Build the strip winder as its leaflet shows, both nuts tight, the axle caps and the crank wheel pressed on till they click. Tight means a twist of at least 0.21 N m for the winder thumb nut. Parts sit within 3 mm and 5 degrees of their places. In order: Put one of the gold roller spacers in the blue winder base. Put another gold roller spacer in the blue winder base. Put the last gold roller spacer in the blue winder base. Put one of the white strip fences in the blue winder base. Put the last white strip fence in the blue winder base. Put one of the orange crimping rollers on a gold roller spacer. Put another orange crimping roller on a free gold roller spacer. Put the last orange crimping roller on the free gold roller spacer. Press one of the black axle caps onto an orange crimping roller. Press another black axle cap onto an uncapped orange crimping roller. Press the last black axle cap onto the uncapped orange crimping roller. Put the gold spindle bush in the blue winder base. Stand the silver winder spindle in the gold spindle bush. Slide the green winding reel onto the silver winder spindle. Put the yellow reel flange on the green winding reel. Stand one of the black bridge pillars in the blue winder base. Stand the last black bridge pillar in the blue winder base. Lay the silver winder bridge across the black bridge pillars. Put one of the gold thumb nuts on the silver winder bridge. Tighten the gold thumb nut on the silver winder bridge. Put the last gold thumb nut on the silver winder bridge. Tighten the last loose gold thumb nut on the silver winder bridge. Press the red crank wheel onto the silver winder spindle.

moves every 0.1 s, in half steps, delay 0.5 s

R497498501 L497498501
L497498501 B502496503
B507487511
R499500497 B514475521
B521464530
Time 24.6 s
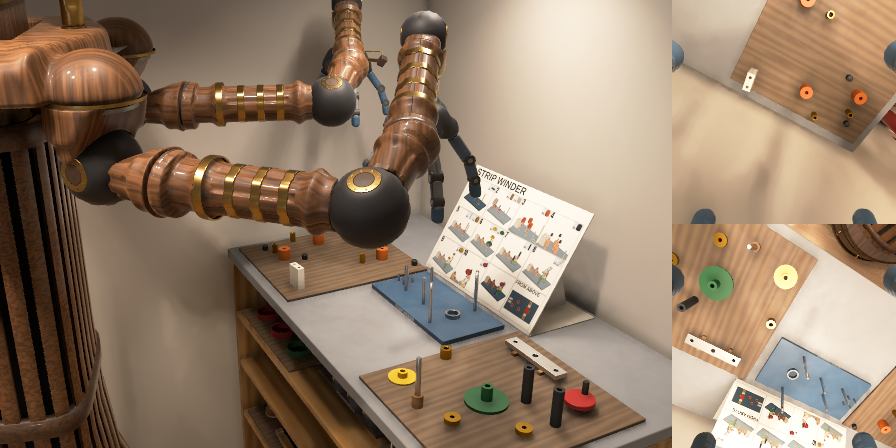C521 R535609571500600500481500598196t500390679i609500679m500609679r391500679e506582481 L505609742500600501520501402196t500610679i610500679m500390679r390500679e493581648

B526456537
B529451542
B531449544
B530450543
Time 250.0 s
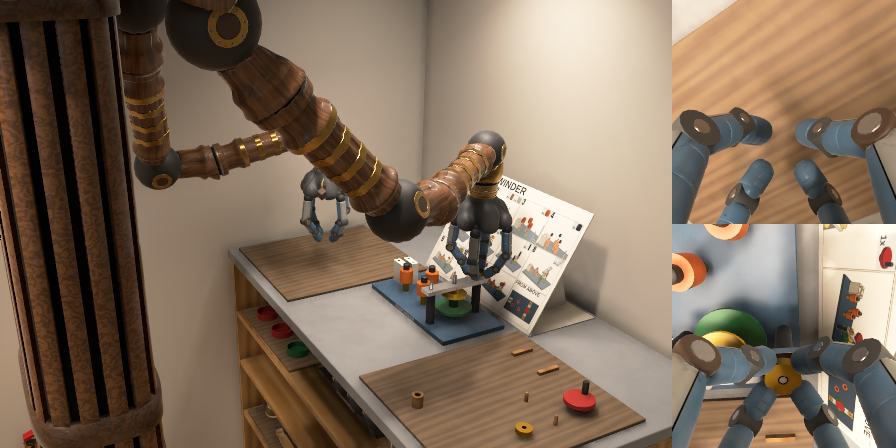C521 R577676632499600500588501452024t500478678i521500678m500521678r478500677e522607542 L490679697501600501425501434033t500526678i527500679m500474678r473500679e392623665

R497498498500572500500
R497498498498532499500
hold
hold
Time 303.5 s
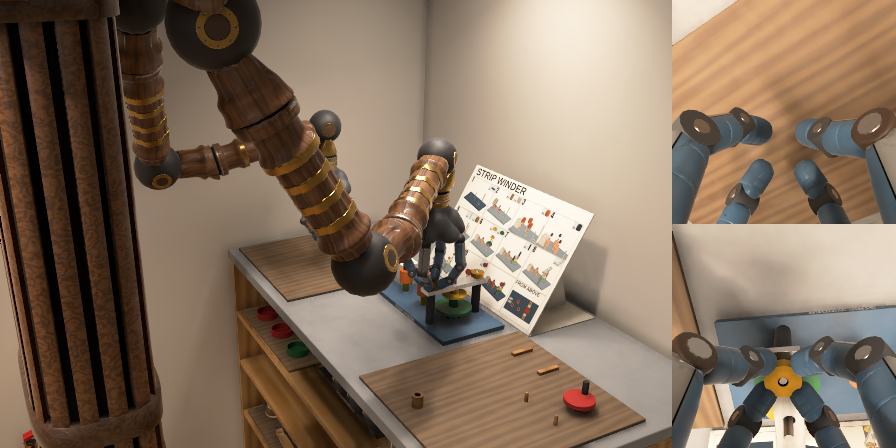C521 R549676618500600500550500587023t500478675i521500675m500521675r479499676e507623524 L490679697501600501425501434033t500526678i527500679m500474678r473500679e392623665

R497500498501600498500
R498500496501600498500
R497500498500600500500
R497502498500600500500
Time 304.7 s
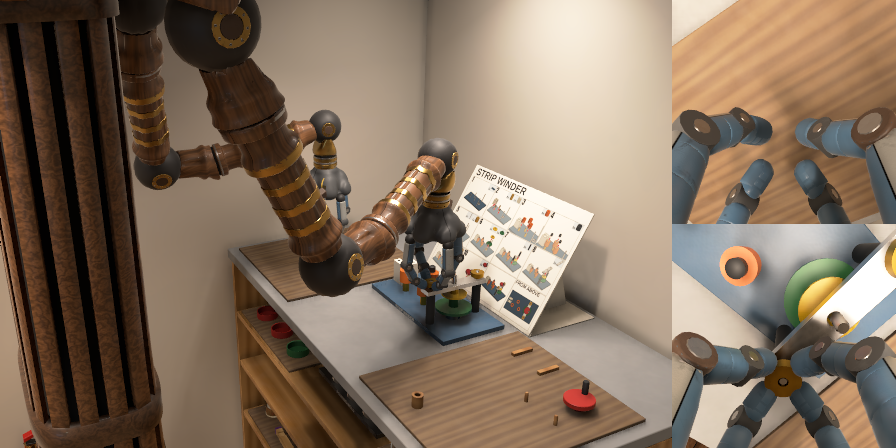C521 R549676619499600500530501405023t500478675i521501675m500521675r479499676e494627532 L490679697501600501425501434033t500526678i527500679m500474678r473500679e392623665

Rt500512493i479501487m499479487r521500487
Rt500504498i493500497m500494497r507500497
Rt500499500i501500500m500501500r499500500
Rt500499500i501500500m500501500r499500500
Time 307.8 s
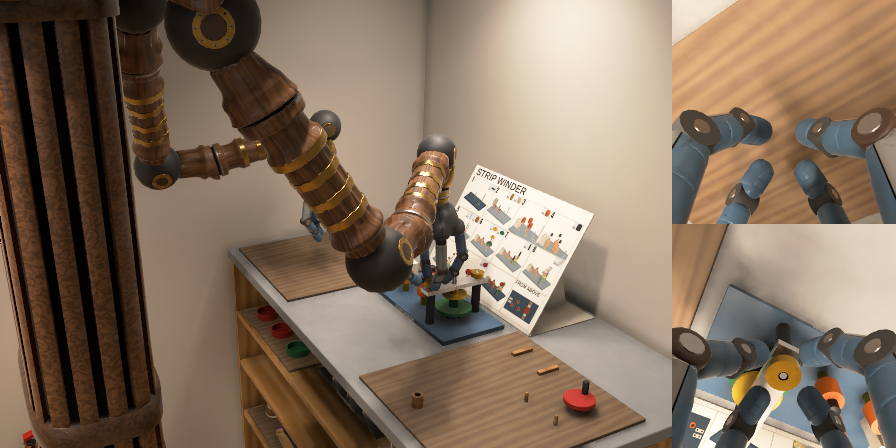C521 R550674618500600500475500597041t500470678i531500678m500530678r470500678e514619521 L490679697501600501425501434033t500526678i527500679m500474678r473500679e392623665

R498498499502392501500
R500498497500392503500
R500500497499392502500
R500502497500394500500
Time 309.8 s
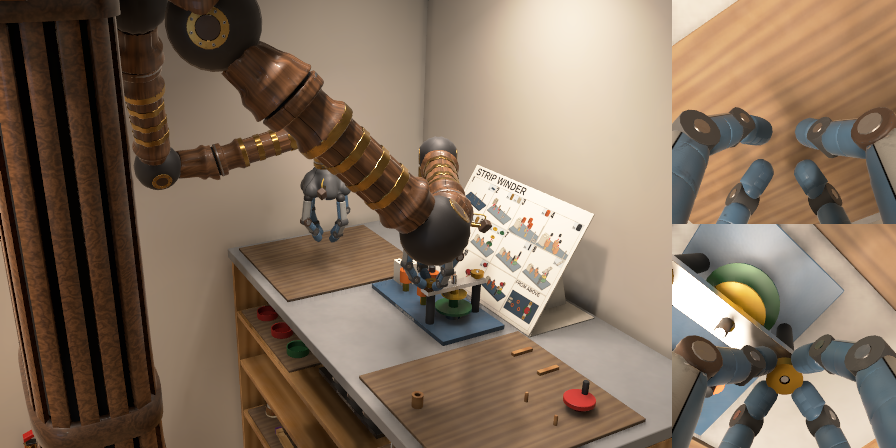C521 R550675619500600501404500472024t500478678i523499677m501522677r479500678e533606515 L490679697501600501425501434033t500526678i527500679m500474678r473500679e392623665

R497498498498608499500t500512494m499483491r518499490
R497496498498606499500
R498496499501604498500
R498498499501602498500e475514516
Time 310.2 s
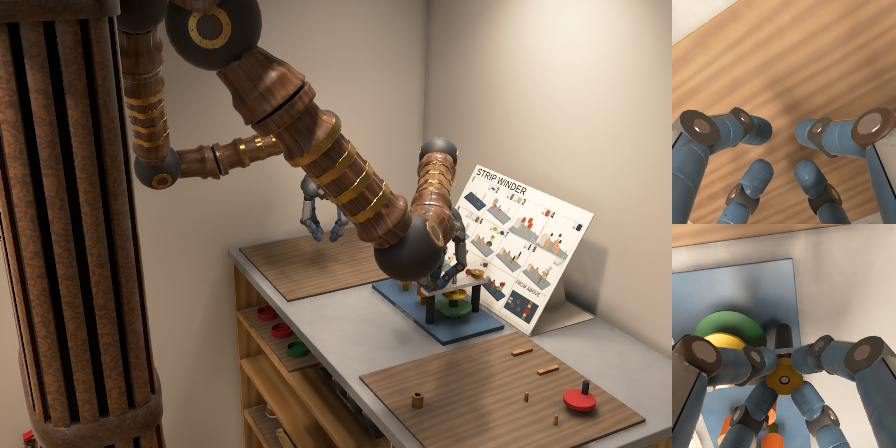C521 R550675619499600500415499553024t500479677i522499677m500522677r479500677e523614517 L490679697501600501425501434033t500526678i527500679m500474678r473500679e392623665

R498496499500602500500
R498496499500604500500t500511494i485502492m499484491r517499491
R498496499498604499500
R498496499498604499500
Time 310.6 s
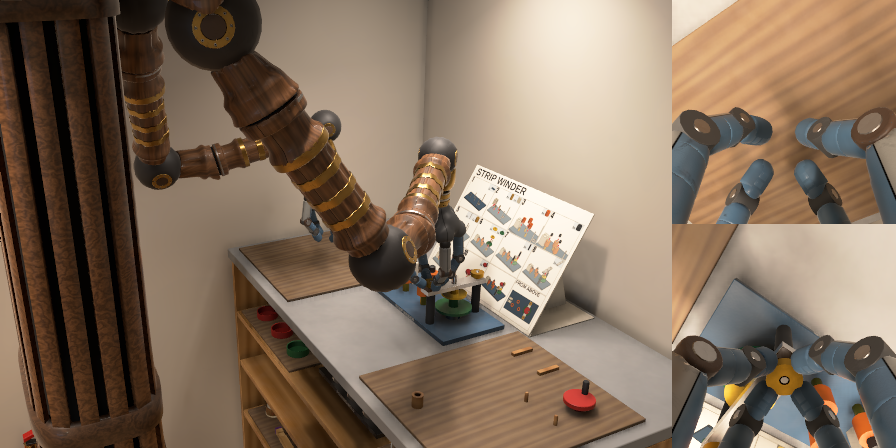C521 R550676618500600499481501598023t500479678i522500677m500522677r479500677e513619521 L490679697501600501425501434033t500526678i527500679m500474678r473500679e392623665

R498498499501604498500i486501493m499485492r516500491
R498496499501600498500e484504510
R498496499501598498500
R498498499500600500500
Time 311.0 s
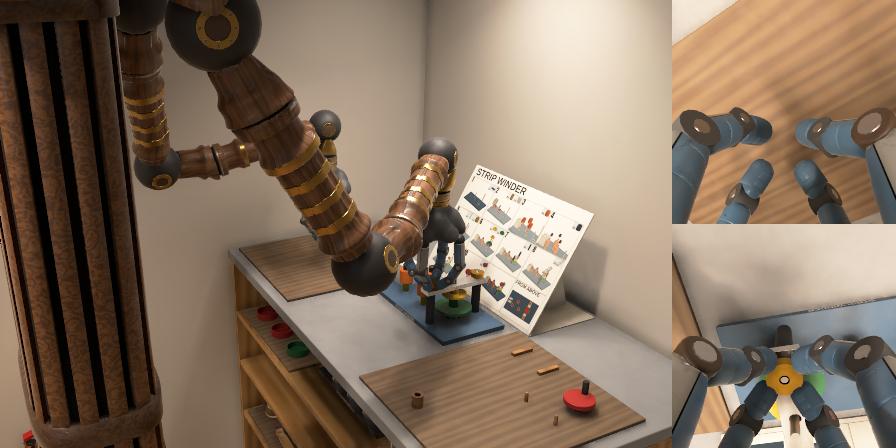C521 R549676618499600500557501582023t500479678i522500677m500522677r479500677e507623524 L490679697501600501425501434033t500526678i527500679m500474678r473500679e392623665

R498498499500600500500
R500498497500598500500
R500496497501598498500t500510495i487501493r516499491
R500496497500598497500
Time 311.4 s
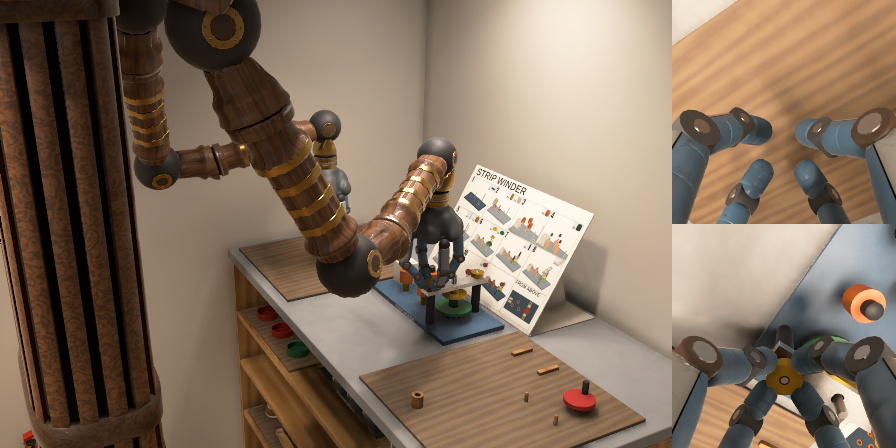C521 R549676618499600499598501518024t500479678i522500677m500522677r479500677e501625528 L490679697501600501425501434033t500526678i527500679m500474678r473500679e392623665

R500498497498598499500m499486492e494500511
R500498497500600500500
R500496497500600500500
R500496497500592500500
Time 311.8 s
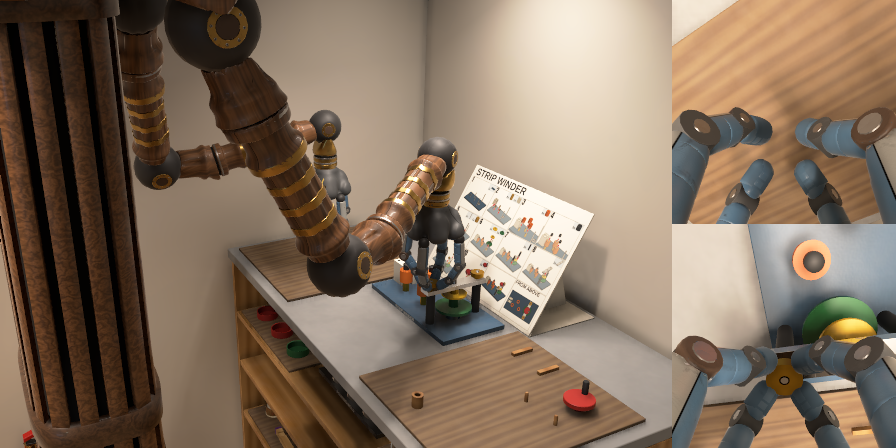C521 R549676618499600500584501445024t500479678i522500677m500522677r479500677e497626530 L490679697501600501425501434033t500526678i527500679m500474678r473500679e392623665

R500498497501556498500
R498498496500518497500
hold
R500498497500500500500
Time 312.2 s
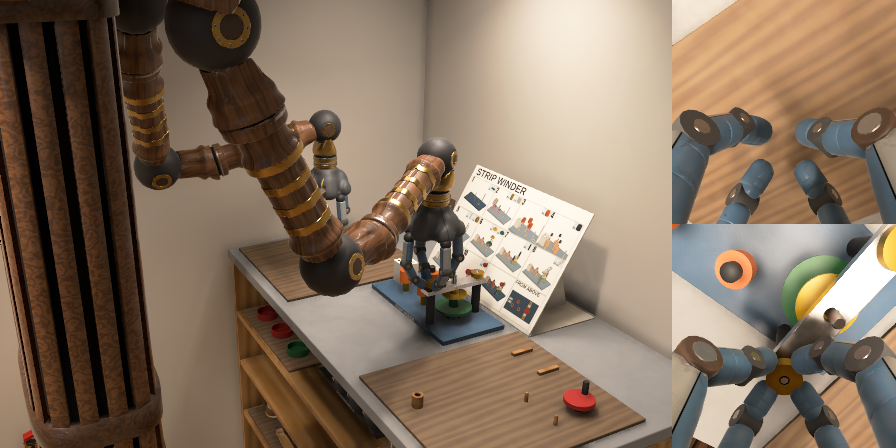C521 R549676619499600500523500403024t500479678i522500677m500522677r479499677e494627532 L490679697501600501425501434033t500526678i527500679m500474678r473500679e392623665

hold
Rt500507496i491501495m499489495r512500494
R500496497t500502498i497500498m500496498r504500498
R500494497t500499500i501500500m500501500r499500500
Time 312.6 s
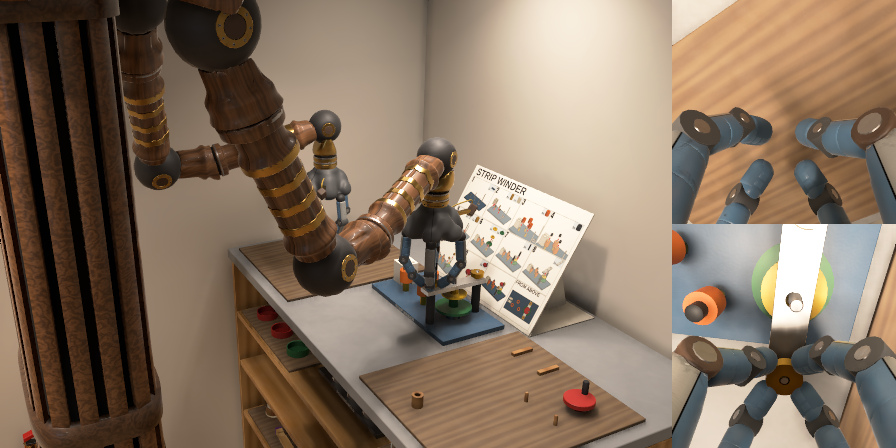C521 R549676619500600501479501402024t500479678i522500677m500522677r479500677e492627534 L490679697501600501425501434033t500526678i527500679m500474678r473500679e392623665

Rt500499500i501500500m500501500r499500500
Rt500499500i502500500m500502500r499500500
R498496496t500498500i502500500m500502500r498500500
R498496496500492500500t500494500i505500500m500505500r494500499
R498496496500458500500t500494501i505500501m500506501r494500500
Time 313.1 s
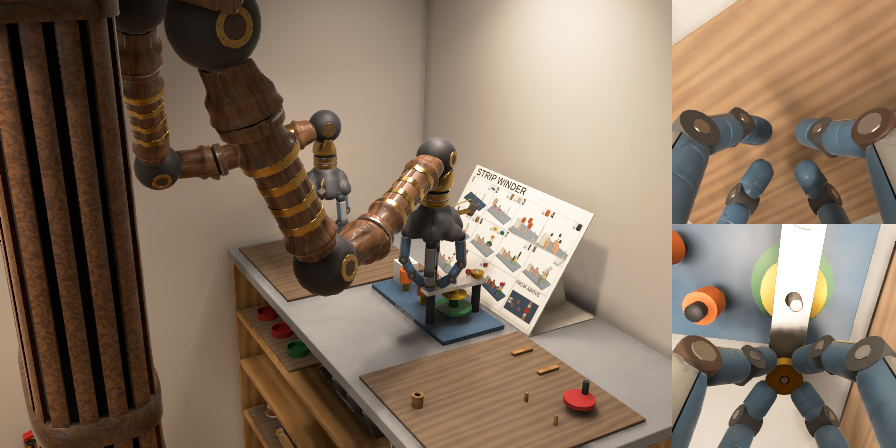C521 R549676619500600501479500402025t500478678i523500677m500523677r478499678e492627534 L490679697501600501425501434033t500526678i527500679m500474678r473500679e392623665

R498494499500422500500t500495501i505500502r495500501
R498494499500404500500i503500501r497500501
R500494497500400500500t500498500i502500501e525492492
R500496497500400500500
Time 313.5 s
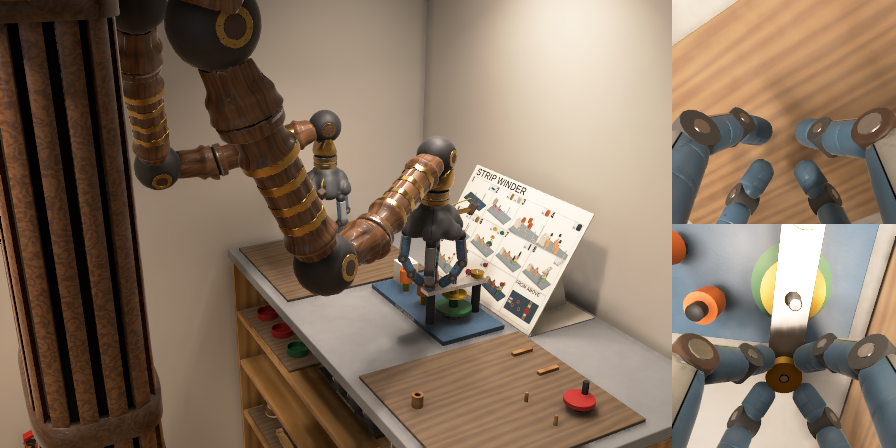C521 R549675619500600501479500402030t500476678i525500677m500525678r476499678e492627534 L490679697501600501425501434033t500526678i527500679m500474678r473500679e392623665

R500498497502402501500
R498498496502402501500
R498498496500402500500m500501500
R500498497500402500500e527490491
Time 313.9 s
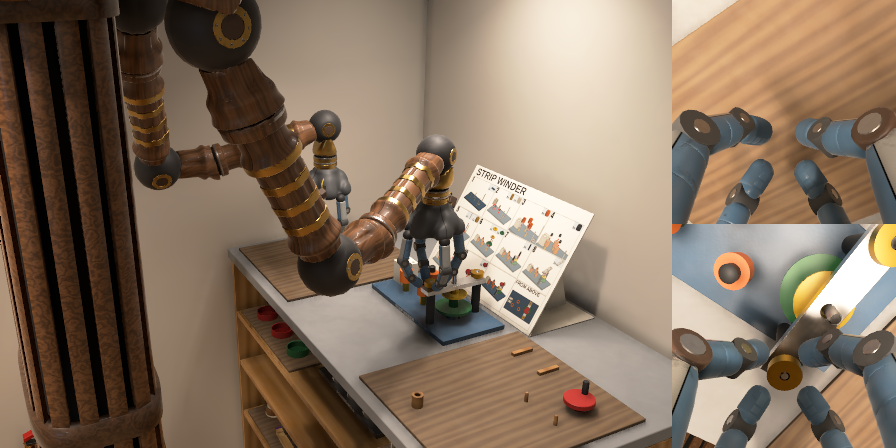C521 R549674619500600500538500407041t500470679i530500679m500530678r470499679e494627533 L490679697501600501425501434033t500526678i527500679m500474678r473500679e392623665

R500498497500402500500
R500498497500400500500
R497498498499398502500
R500498497499398502500
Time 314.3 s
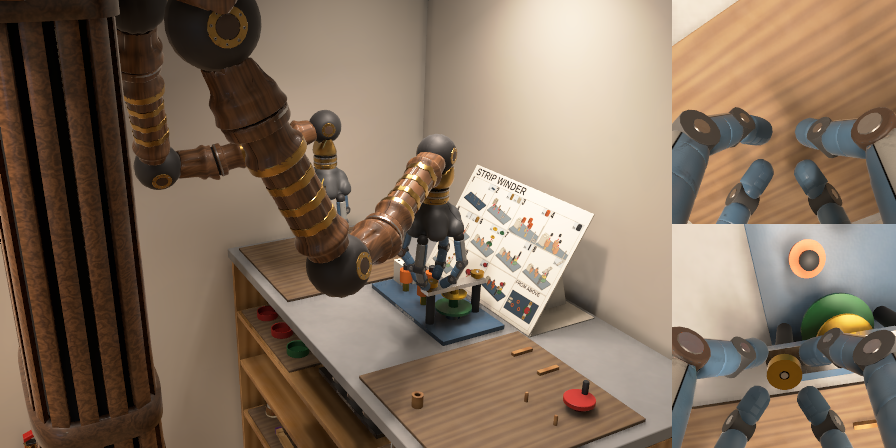C521 R549674618500600500591500459042t500469679i531500679m500530678r469499679e497626530 L490679697501600501425501434033t500526678i527500679m500474678r473500679e392623665

R500498497502398501500e534486486
R500498497502398501500
R501498496500396500500
R500498497500396500500
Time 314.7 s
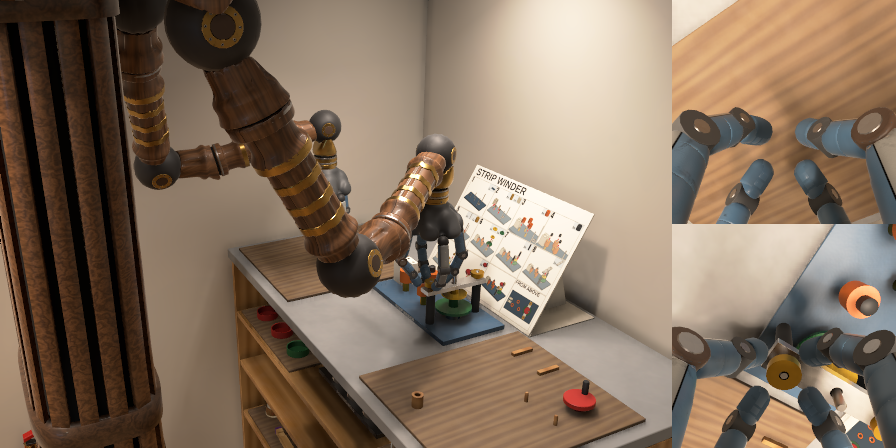C521 R549674618500600500594500533043t500469679i531500679m500531678r469499679e502625527 L490679697501600501425501434033t500526678i527500679m500474678r473500679e392623665

R498498496500398500500
R500498497500398500500e542478485
R498498499502396501500
R500498497499392502500
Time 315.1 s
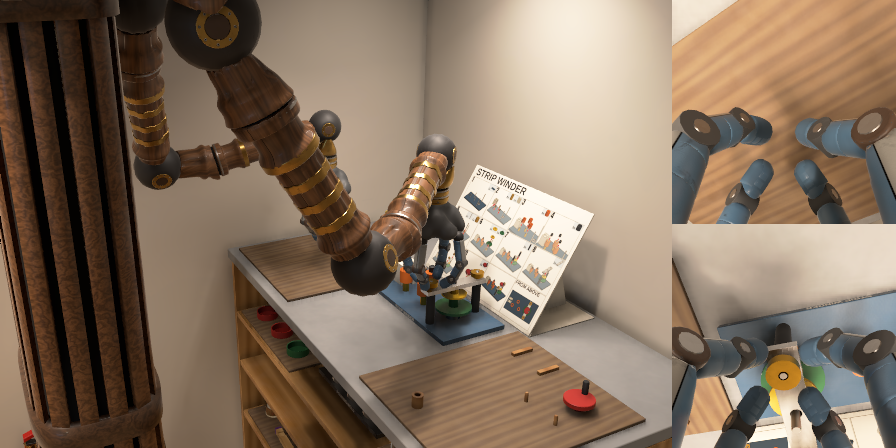C521 R549674618500600500543500590043t500469679i531500679m500531678r469499679e507622524 L490679697501600501425501434033t500526678i527500679m500474678r473500679e392623665

R498498496500392500500
R498498496502392501500
R500498497500392503500e553460488
R500498497500392500500
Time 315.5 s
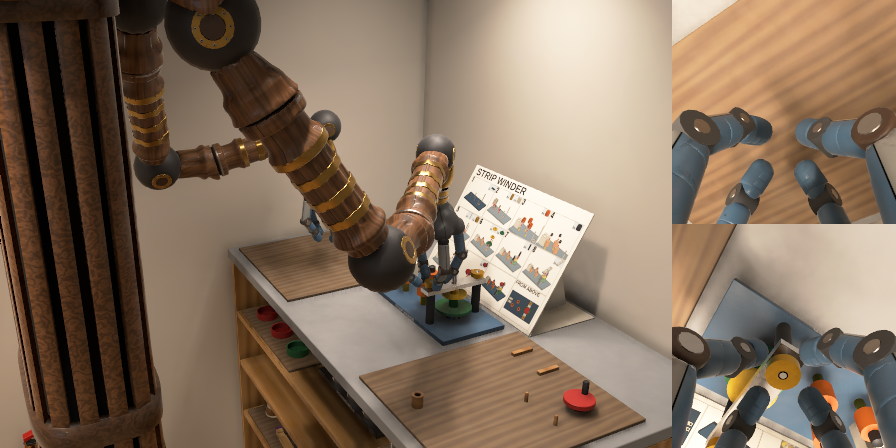C521 R550674618501600500465501594043t500469679i531500679m500531678r469499679e514619521 L490679697501600501425501434033t500526678i527500679m500474678r473500679e392623665

R500500497500392500500
R500502497502392501500
R500500497502394501500
R500500497502394501500
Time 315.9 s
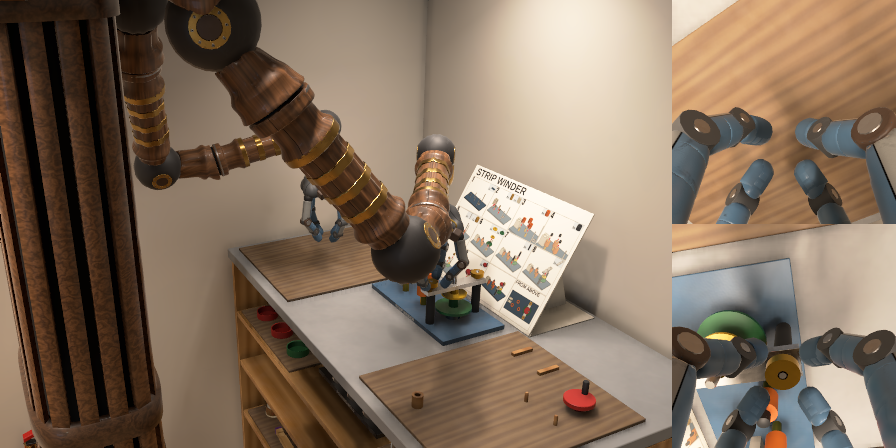C521 R550674619501600500407500538043t500469679i531500679m500531678r469499679e523613517 L490679697501600501425501434033t500526678i527500679m500474678r473500679e392623665

R500502497499420502500t500505500i495500500m500496500r504501500
R500502497499464502500
R497502498502492501500t500505500i495500500m500496500r504500500
Rt500505500i495500500m500496500r505500500
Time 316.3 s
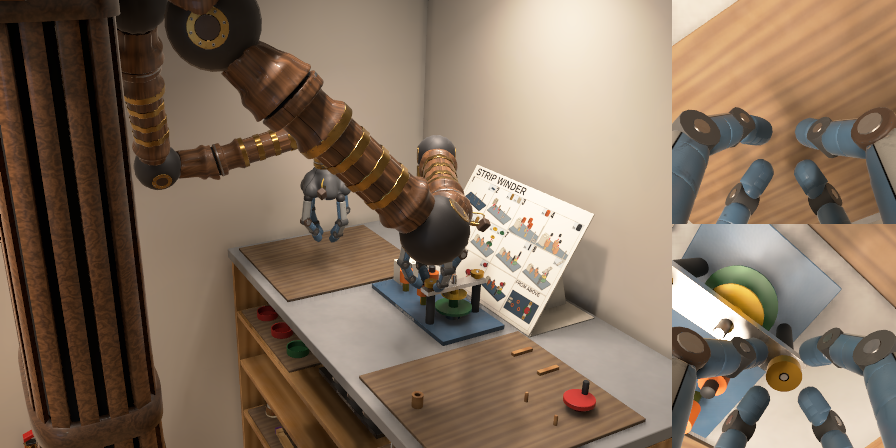C521 R549675619501600500410501457043t500469679i531500679m500531678r469499679e534605515 L490679697501600501425501434033t500526678i527500679m500474678r473500679e392623665

Rt500504500i496500500m500496500r505500500
Rm500496500
R500498497500524500500t500503498i494500497m500495498r505500498
R500498497500566500500t500506496i489500494m500491495r509500495
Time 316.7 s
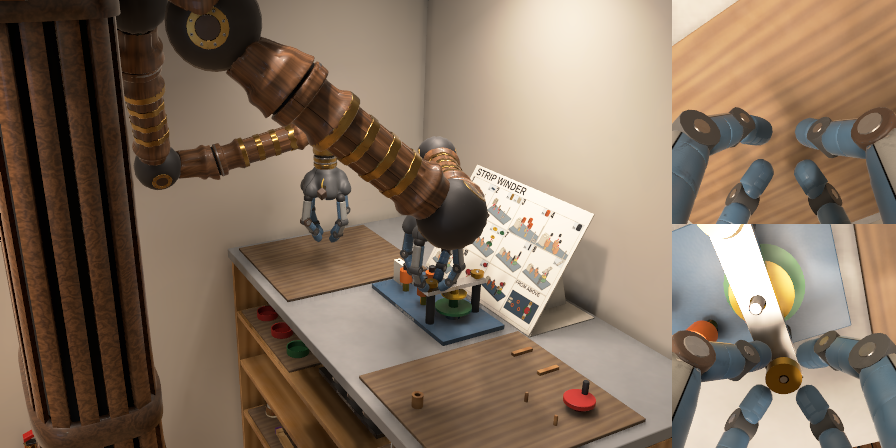C521 R549675619500600500439500421036t500473679i527500679m500528679r472500679e540598515 L490679697501600501425501434033t500526678i527500679m500474678r473500679e392623665

R498500496500596500500t500506496i489500494r509499494
R497498498500606500500t500507497i489501494m500491495r510499494
R497496498498608499500t500509496i485501492m500487493r514499492
R498498499498608499500t500513494i480501489m499483491r519499490
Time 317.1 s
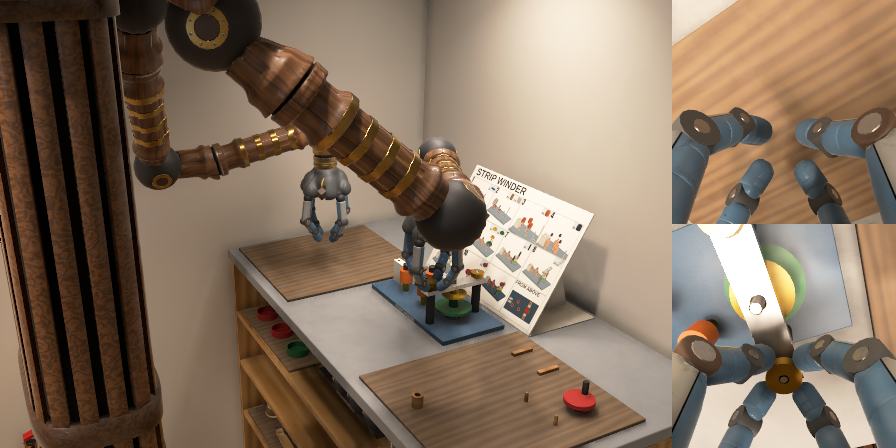C521 R549675619500600501437500422028t500476679i524500679m500524679r477500679e540598514 L490679697501600501425501434033t500526678i527500679m500474678r473500679e392623665

R498498499500610500500t500512493i481501489r518499490e460530514
R497496498501610498500t500511494i482501490m499484491r517499491
R497496498500608497500m499485491r516499491
R498496499498608499500t500510494i483501491m499486492
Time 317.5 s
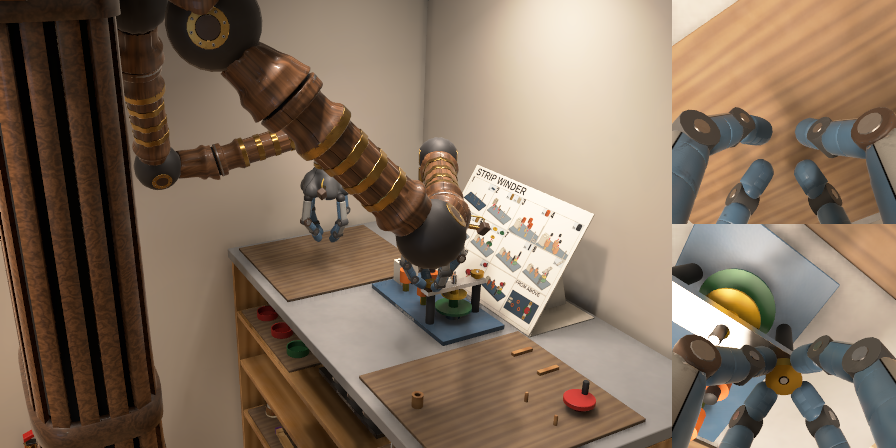C521 R550676619500600501402500483025t500478678i522499678m500522677r478500677e533606515 L490679697501600501425501434033t500526678i527500679m500474678r473500679e392623665

R498498499500608500500
R498496499500606500500
R500496497500604500500t500511494i482502490m499485492r517499491e472514519
R500496497498604499500t500512494i481502489m499484491r518499490
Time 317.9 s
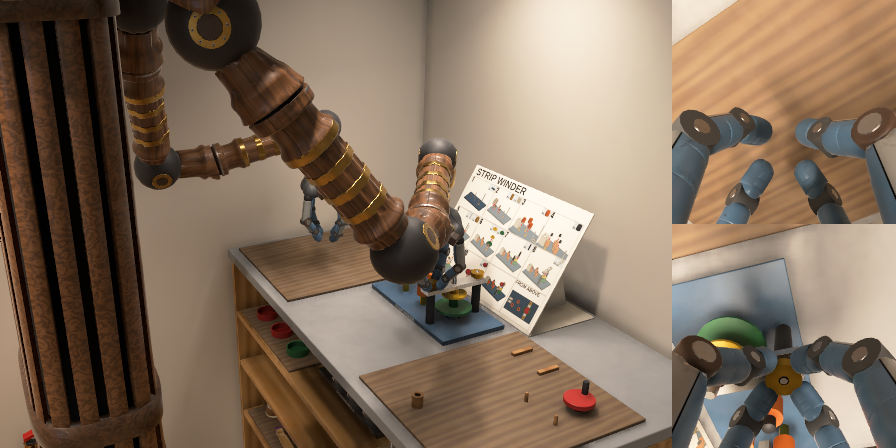C521 R550676618500600500421500562024t500479677i521499678m500522677r478500677e523614517 L490679697501600501425501434033t500526678i527500679m500474678r473500679e392623665

R498496499500604497500
R498496499500602497500
R500496497500602500500
R500496497500604500500t500511494i482501490e483506515
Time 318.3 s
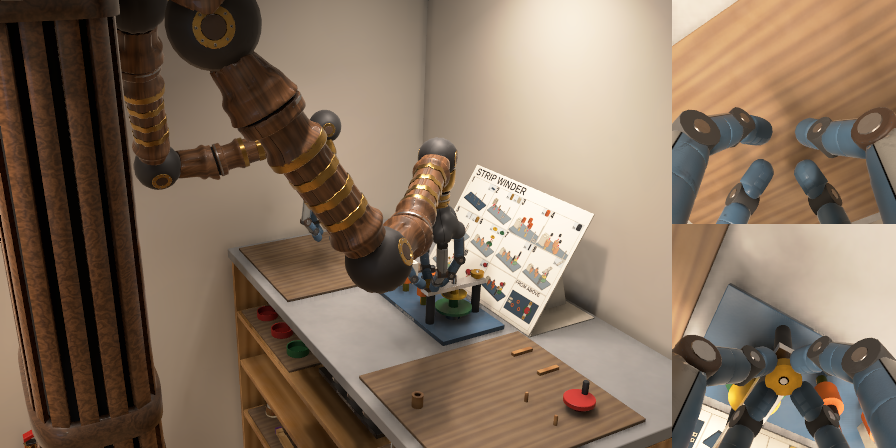C521 R550676618499600500491500600024t500478677i521499678m500522677r478500677e513620521 L490679697501600501425501434033t500526678i527500679m500474678r473500679e392623665

R500496497501604498500
R500496497501602498500i483501490m500485492r517499491
R498496496500600500500
R500496497500598500500
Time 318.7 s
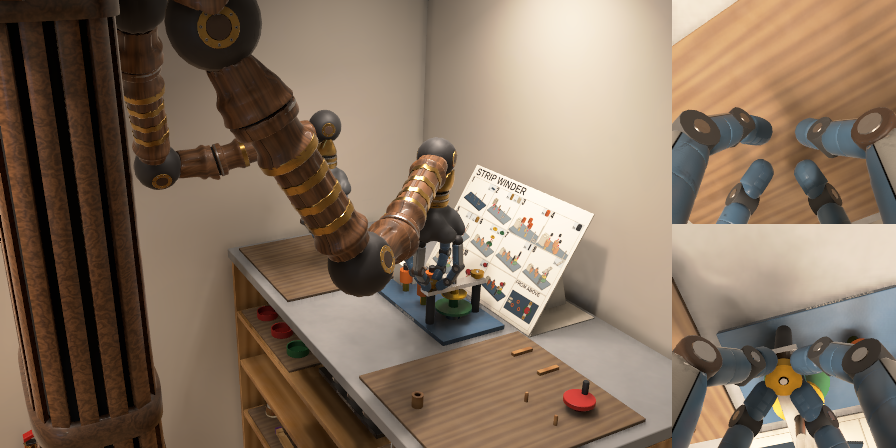C521 R549676618500600499565501576023t500479677i521500678m499522677r478500677e506623525 L490679697501600501425501434033t500526678i527500679m500474678r473500679e392623665

R500496497498598499500
R498496496498598499500e491500511
R498496496501600498500
R498496496501600498500
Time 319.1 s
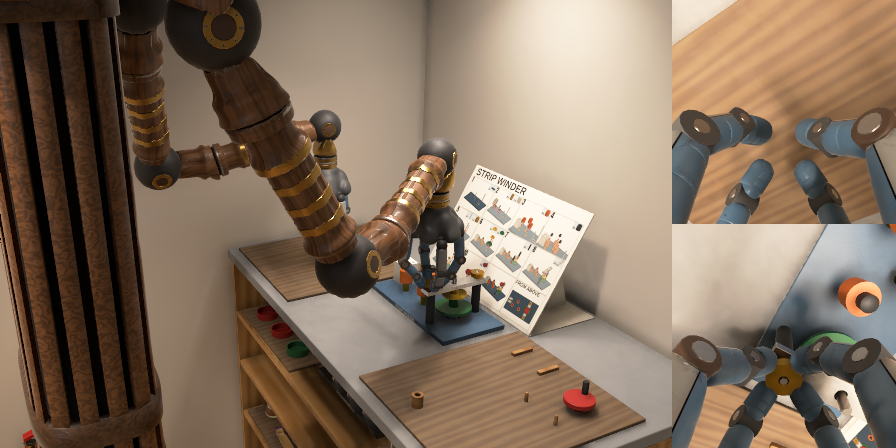C521 R549676618499600500600501508024t500479677i521500678m500522677r478500677e501625528 L490679697501600501425501434033t500526678i527500679m500474678r473500679e392623665

R497496498500598500500
R500496497500598500500
R498496496500598500500
R497496498500592500500
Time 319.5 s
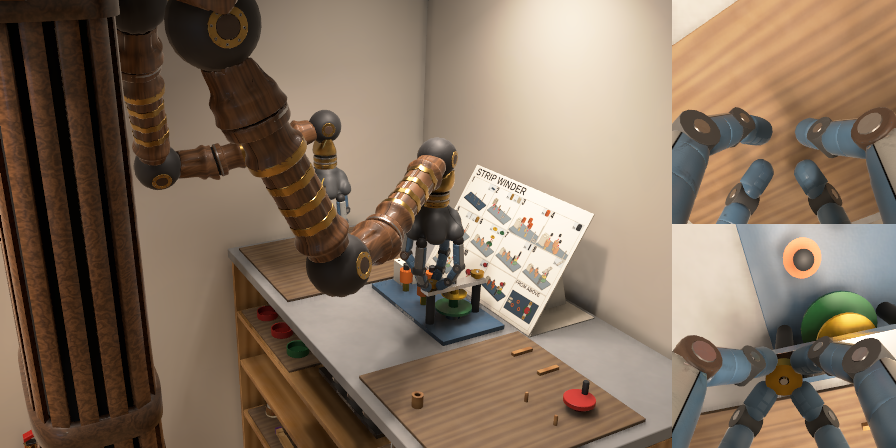C521 R549676618499600500578501438024t500479677i521500678m500522677r478500677e497626530 L490679697501600501425501434033t500526678i527500679m500474678r473500679e392623665

R497496498498556499500
R497496498498518499500
R497496498500502500500t500510494i483501491m499486492r516499491
hold
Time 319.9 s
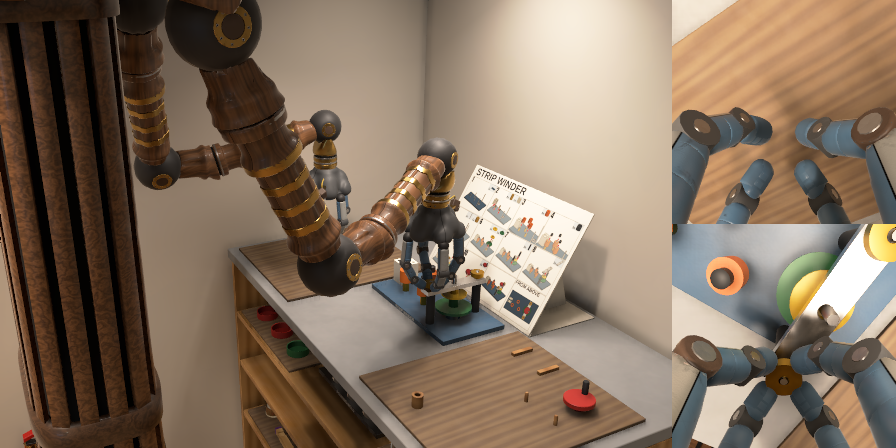C521 R549676619499600501513501401024t500479677i521500678m500522677r478500677e493627532 L490679697501600501425501434033t500526678i527500679m500474678r473500679e392623665

Rt500508496i487501494m499489495r512499494
Rt500503499i495500498m500496498r504500498
R498494496t500499500i501500500m500501500r499500500
Rt500499500m500501500r499500500
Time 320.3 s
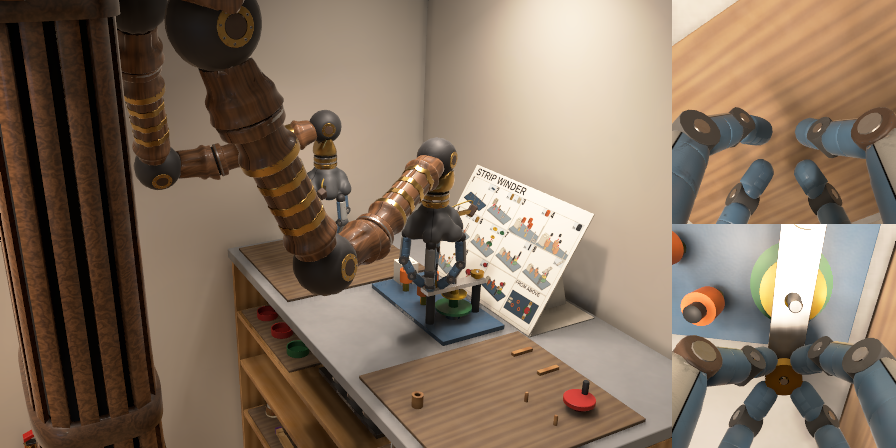C521 R549676619499600500478500402024t500479677i521500678m500522677r478500677e491627534 L490679697501600501425501434033t500526678i527500679m500474678r473500679e392623665

Rt500499499i501500499m500502499r498500499
R500496497t500498499i502500499m500502499
R500494497500494500500t500495499i506500499m500505500r495500500
R500494497500458500500t500494501i507500501m500506502r494500502
R498496499500420500500e520496491
R500496497500404500500m500503501r496500501
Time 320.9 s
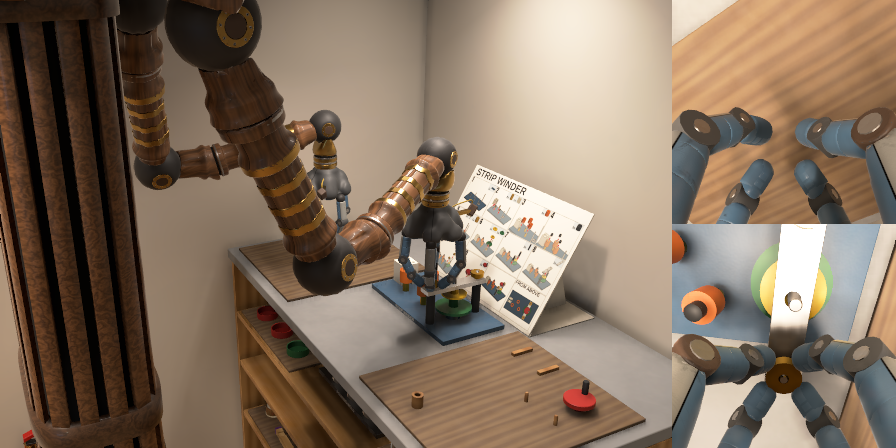C521 R549676619499600500479500402027t500476678i523500679m500523677r477500678e491627534 L490679697501600501425501434033t500526678i527500679m500474678r473500679e392623665

R501494496500402500500t500499501m500502501
R500494497502402501500
R500496497502402501500t500499500
R500496497502400501500
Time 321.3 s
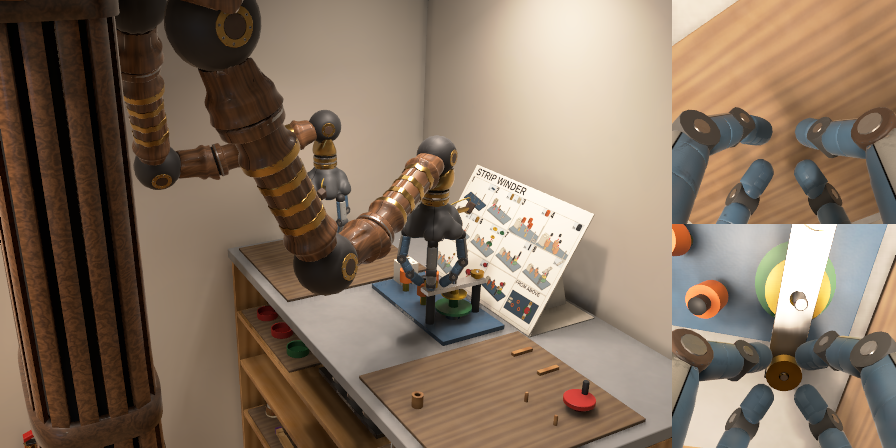C521 R549675619499600500492500400036t500472677i528500678m500527677r473500678e492627534 L490679697501600501425501434033t500526678i527500679m500474678r473500679e392623665

R497498498500400500500e524492489
R500498497500402500500
R500498497500402500500
R500498497502402501500
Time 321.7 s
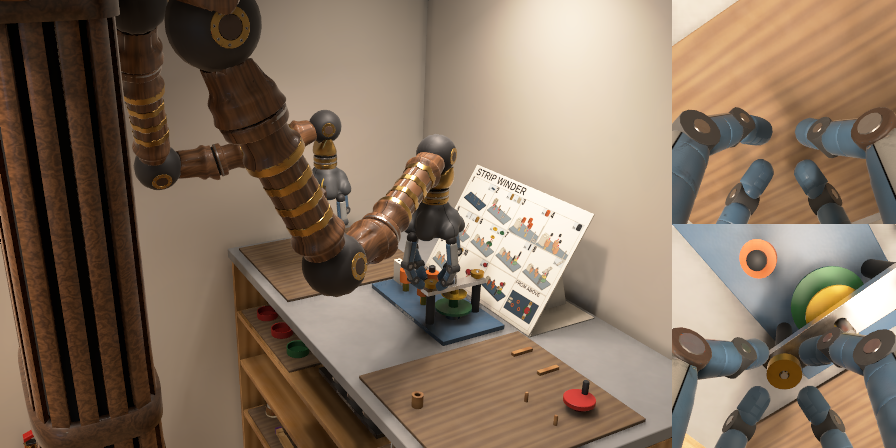C521 R549674618500600500562500422042t500469679i531500679m500531679r469500679e496626531 L490679697501600501425501434033t500526678i527500679m500474678r473500679e392623665

R498500496502400501500
R500498497500398500500e532486489
R500498497500396500500
R500498497500396500500
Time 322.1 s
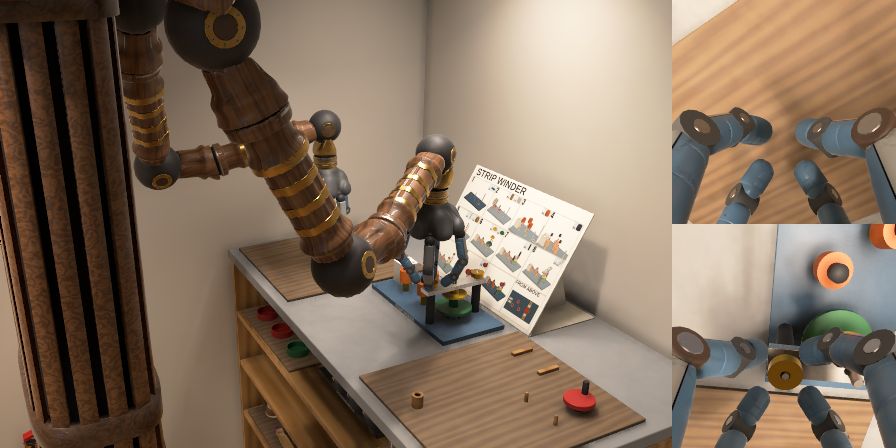C521 R549674618500600500599500486043t500469679i531500679m500531679r469500679e500625529 L490679697501600501425501434033t500526678i527500679m500474678r473500679e392623665

R497500498500398500500
R500498497500398500500e540482488
R500498497499396502500
R500498497499396502500
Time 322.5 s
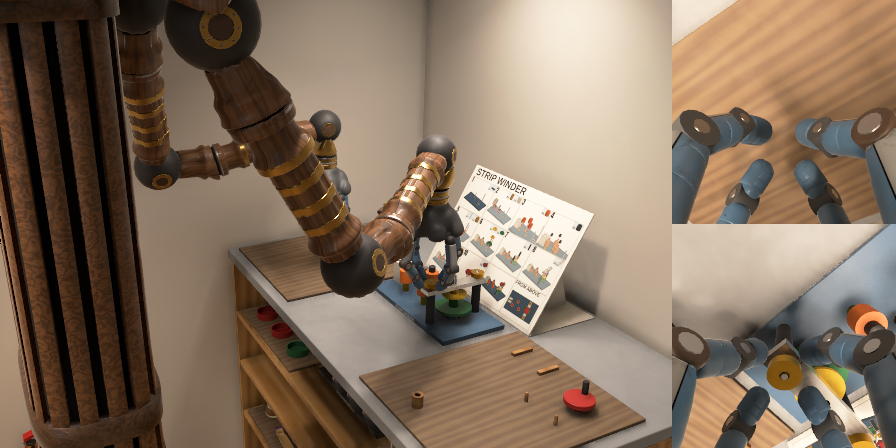C521 R549674618500600500581500559043t500469679i531500679m500531679r469500679e504624526 L490679697501600501425501434033t500526678i527500679m500474678r473500679e392623665

R500498497502396501500
R500496497502394501500
R498496496500392500500e550466486
R498498496500392500500
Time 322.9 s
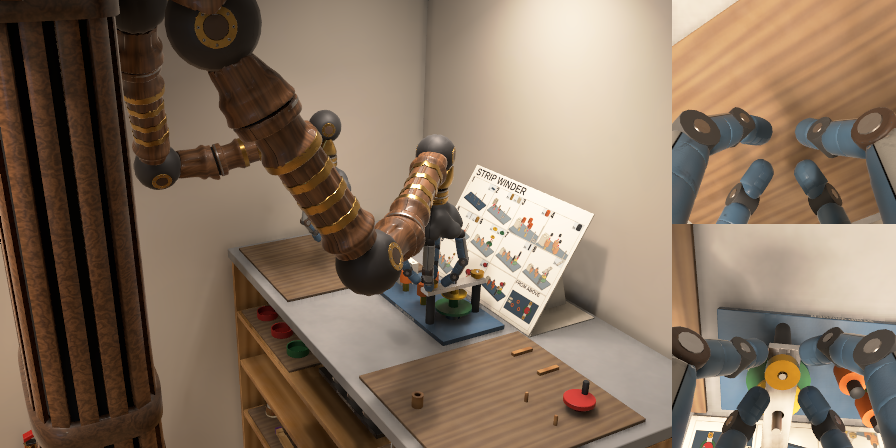C521 R549674618501600500514500599043t500469679i531500679m500531679r469500679e511621522 L490679697501600501425501434033t500526678i527500679m500474678r473500679e392623665

R500498497502392501500
R500500497500392503500
R500502497500392500500
R500502497500392500500
